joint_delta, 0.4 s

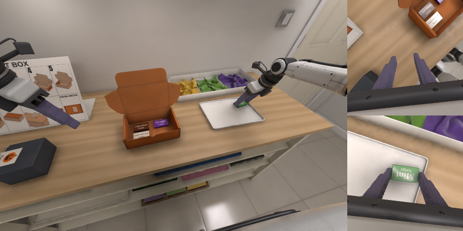R joints 91 60 -104 61 100 -58 -11, 605 -511 877, 35 4 -94, 17 -99 2, 69. L joints 117 58 -107 102 108 -78 9, 483 252 1025, 15 -22 -97, -56 -82 10, 44. Torso joints 354. Base. Camera 149 -17 1326, 69 -15 -71, -22 -98 0

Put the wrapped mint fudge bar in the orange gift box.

R529499481499517481497490 L499501501501499500500500 B500500500
